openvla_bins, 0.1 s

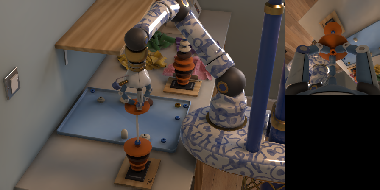R -17 36 1574, 1 84 54, -20 -52 83, 16, tips 0 -15 132, 15 8 132, -13 8 132. Base. Camera 1184, -1 -84 -54

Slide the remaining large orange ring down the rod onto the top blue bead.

128 130 130 128 128 128 2 128 128 128 128 128 128 128 128 128 128 128 128
